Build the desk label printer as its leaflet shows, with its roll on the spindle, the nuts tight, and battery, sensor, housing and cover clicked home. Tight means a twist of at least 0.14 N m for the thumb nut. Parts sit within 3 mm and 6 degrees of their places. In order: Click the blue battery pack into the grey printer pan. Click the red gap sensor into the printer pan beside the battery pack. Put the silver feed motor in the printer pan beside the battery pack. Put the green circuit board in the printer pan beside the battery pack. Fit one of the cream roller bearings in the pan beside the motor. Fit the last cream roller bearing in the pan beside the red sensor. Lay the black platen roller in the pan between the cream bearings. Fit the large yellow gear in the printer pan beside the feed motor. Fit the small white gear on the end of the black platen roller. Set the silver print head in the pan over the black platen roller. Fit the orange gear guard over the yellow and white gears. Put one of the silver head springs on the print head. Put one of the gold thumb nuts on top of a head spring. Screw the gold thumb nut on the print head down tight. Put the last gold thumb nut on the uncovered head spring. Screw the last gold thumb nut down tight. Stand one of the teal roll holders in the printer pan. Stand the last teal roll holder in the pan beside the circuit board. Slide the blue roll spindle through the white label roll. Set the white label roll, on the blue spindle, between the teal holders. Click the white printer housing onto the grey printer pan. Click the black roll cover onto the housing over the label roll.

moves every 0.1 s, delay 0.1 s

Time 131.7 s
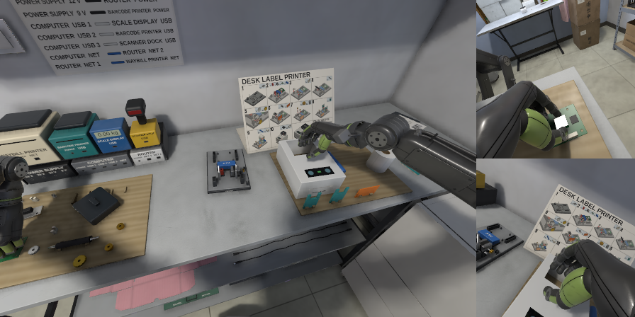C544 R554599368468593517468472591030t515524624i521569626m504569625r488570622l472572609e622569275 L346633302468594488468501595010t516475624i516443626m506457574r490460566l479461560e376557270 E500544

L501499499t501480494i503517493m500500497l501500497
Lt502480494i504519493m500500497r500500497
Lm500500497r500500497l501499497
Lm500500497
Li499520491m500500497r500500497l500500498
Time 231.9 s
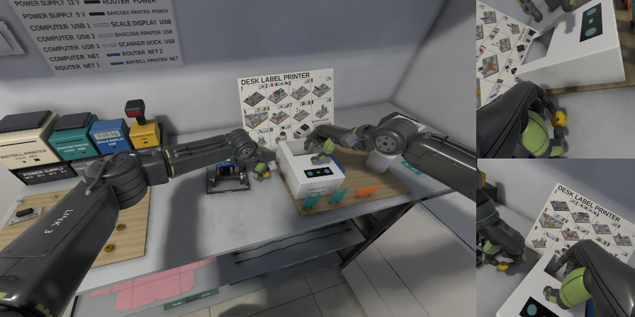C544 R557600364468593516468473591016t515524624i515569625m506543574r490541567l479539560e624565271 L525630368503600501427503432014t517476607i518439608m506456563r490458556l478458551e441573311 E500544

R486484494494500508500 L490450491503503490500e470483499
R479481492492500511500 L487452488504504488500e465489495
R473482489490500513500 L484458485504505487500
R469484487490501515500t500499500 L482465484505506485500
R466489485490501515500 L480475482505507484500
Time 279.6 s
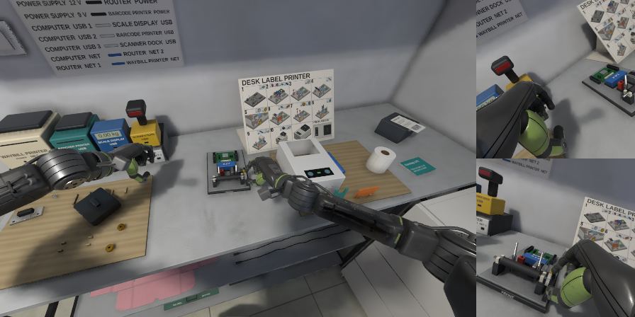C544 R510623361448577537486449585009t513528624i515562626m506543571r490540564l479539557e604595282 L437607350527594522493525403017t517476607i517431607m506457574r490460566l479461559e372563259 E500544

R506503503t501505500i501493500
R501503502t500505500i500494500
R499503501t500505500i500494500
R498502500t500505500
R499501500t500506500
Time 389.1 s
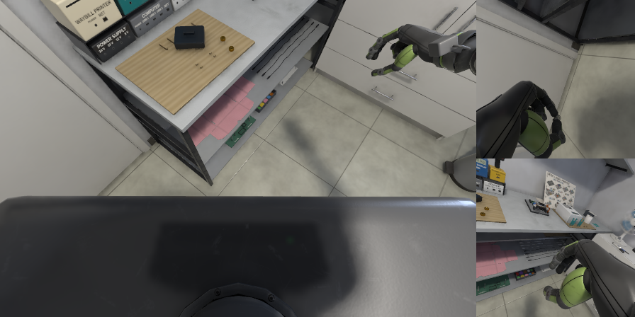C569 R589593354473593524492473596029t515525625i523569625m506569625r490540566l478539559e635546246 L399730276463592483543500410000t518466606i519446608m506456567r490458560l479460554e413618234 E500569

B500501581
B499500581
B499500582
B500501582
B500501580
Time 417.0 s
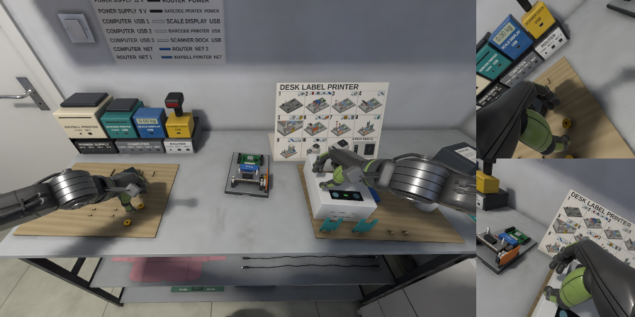C544 R558601340473593523492474596029t515525625i523569625m506569625r490540566l478539559e632553256 L424627337500600502498502400050t515485625i524420626m506421625r490460566l479461560e371561259 E500543

Lt500493500i500506500m500505500
Lt500497500i500505500m500504500
Lt500501500i500501500m500501500
Lt500497499i500504499m500504499l500500499
Lt500499500i500502500m500501500l501500500
Lt500494499i499503499m500503499r500500499l500500499
Lt500499500i500499500m500499500
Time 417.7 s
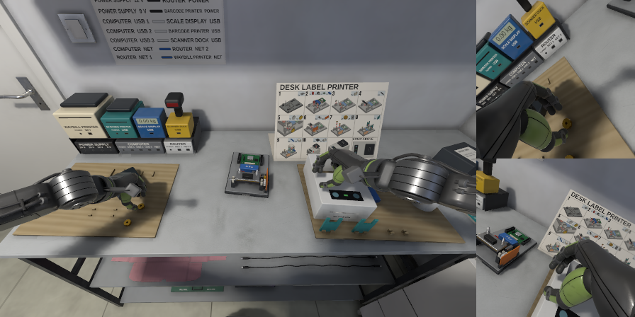C544 R558601340473593523492474596029t515525625i523569625m506569625r490540566l478539559e632553256 L424627337500600502498502400030t515477624i524431625m506431625r490460566l479461559e371561259 E500543

L500500499r500500501l500500501
L500502499r500500501l500500501
L500504499t500501500
L500508499
L500514499
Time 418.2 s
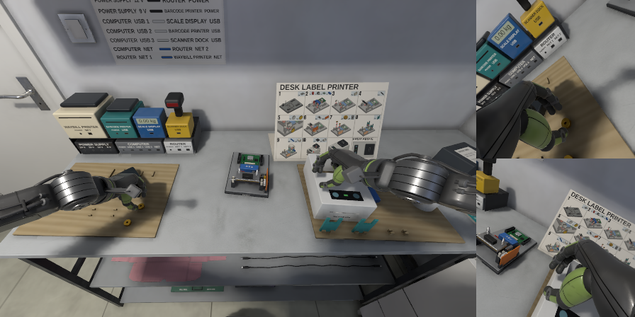C544 R558601340473593523492474596029t515525625i523569625m506569625r490540566l478539559e632553256 L424628337500600502498502400030t515475624i524430625m506430625r490460566l479461560e371561259 E500543

L501514499
L501509499
L500504499
hold
hold
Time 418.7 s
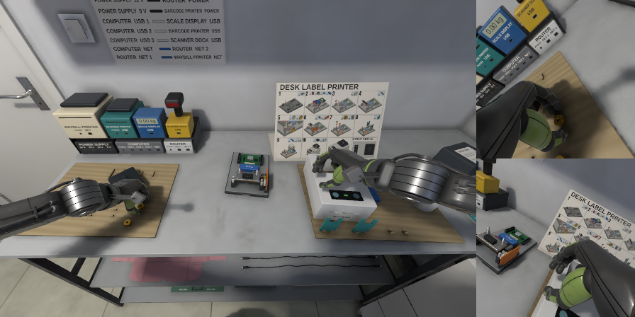C544 R558601340473593523492474596029t515525625i523569625m506569625r490540566l478539559e632553256 L424635337500600502498502400030t515476624i524430625m506430625r490460566l478461560e372563260 E500543

Lt500496500i500504500m500504500
hold
Li500504500m500504500
Lt500497500i500504500m500504500
Lt500497500i500504500m500504500
Lt500497500i500504500m500504500
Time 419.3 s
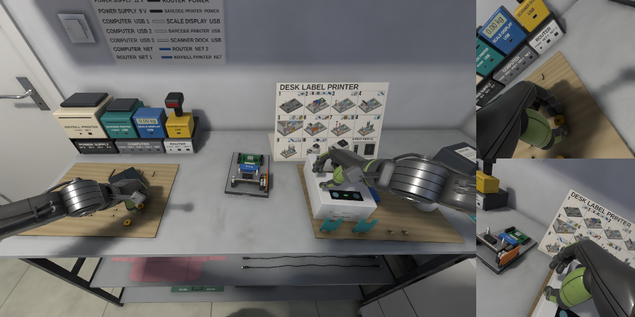C544 R558601340473593523492474596029t515525625i523569625m506569625r490540566l478539559e632553256 L424635337500600502498502400022t515472624i524435625m506435625r490460566l478461560e372563260 E500543

Lt500497500i500504500m500504500
Lt500497500i500504500m500504500
Lt499501500i500504500m500499500
Li500505500m500499500
Lt500495499i499501499m500502499r500500499
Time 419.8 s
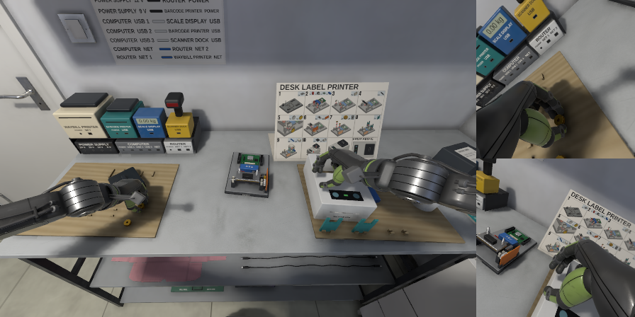C544 R558601340473593523492474596029t515525625i523569625m506569625r490540566l478539559e632553256 L424634337500600502498502400015t515470624i524440625m506439625r490460566l478461560e372563260 E500543

Lt501489498i499502499m500505499r500500497l501500498
Lt501491498i499500499m500504499
Li499503499r500500497l501500497
L501495499t501492498i499504499m499505498r500500497l501500497
L502488500500499500500r500500497
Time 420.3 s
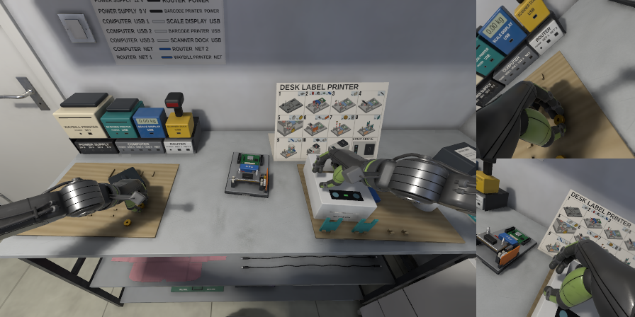C544 R558601340473593523492474596029t515525625i523569625m506569625r490540566l478539559e632553256 L424634337500600502498502400013t515468624i524440625m507439625r490460563l479461558e372563260 E500543

L506478501500497500500r500500497l501500498
L512471502500496500500i499505498r500500497l500500498
L520465504500494500500t500491497l500500498
L528463506500491500500r500499497l500500498
L536465508500489500500t500490497m500505498l500499498e518496539
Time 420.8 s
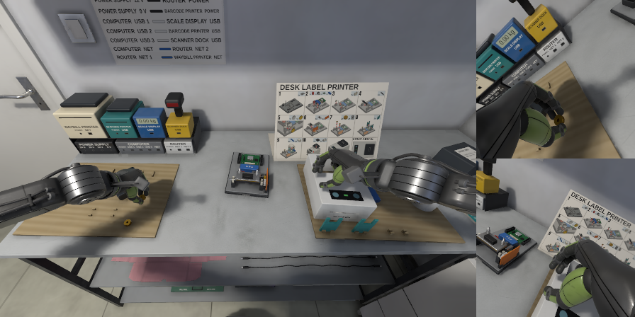C544 R558601340473593523492474596029t515525625i523569625m506569625r490540566l478539559e632553256 L428624338500600502503502400013t516468624i523441625m506440625r490460559l479461554e373562263 E500543

L542469510500489500500t501489497e525494547
L547476511500488500500i499506499r499499499l500499499
L550483512500488500500i499506498l500499499
L551487512500489500500t500489497r500499499l500499499
L551491512500489500500r500498499l500499499e552499545
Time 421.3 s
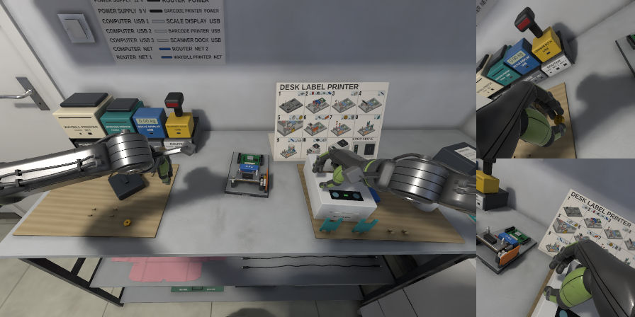C544 R558601340473593523492474596029t515525625i523569625m506569625r490540566l478539559e632553256 L450609344500600502524502403012t516468624i523441626m506440625r490459557l479460552e388560288 E500543

L552495512500489500500e556500540
L552498512500489500500e559502534
L552500512500489500500e561502528
L552502512501489500500e562501522
L552503512501489500500e564493517
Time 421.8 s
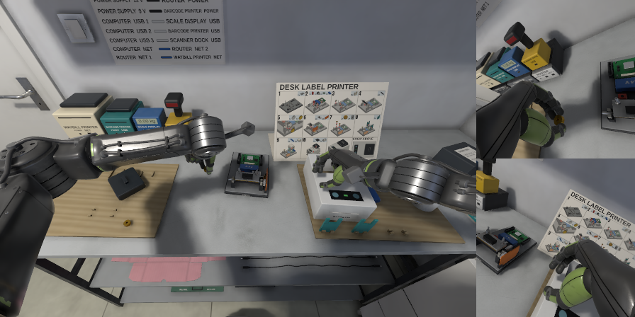C544 R558601340473593523492474596029t515525625i523569625m506569625r490540566l478539559e632553256 L481606352499600502546502411012t515468624i523441625m506440625r490457556l478459551e419561309 E500543

L551504512500488500500e565492511
L549505511500487500500e564499504
L545507510501487500500e562504498
L537509508501489500500e554503494
L526509506501491499500e542503493
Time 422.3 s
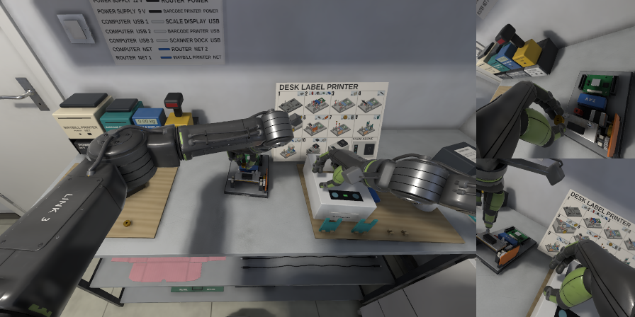C544 R558601339473593523492474596029t515525625i523569625m506569625r490540566l478539559e632553256 L509609359498600502566503425012t515468624i523441625m506440625r490457556l478459551e454560313 E500543

L515507504501494499500e528504494
L506505501e514506496
Le506502499
hold
hold
